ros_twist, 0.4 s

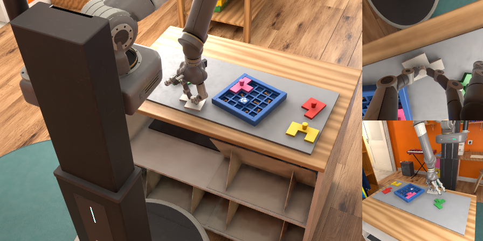R 462 -45 46, 3 6 -100, 38 92 7, 14, tips 0 -20 175, 30 121 161, 0 17 177, -30 122 160. Camera -698 -673 1170, 63 37 -69, 46 -89 -6

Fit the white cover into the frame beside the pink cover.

twist: {linear: {x: -0.002, y: -0.002, z: 0.042}, angular: {x: 0.00, y: 0.00, z: 0.00}}
gripper: {position: 0.000}
thumb: {thumb_x: 0.000, thumb_y: 0.009, thumb_z: -0.002}
index: {index_x: 0.000, index_y: -0.023, index_z: 0.016}
middle: {middle_x: 0.000, middle_y: -0.009, middle_z: -0.004}
ring: {ring_x: 0.000, ring_y: -0.025, ring_z: 0.016}
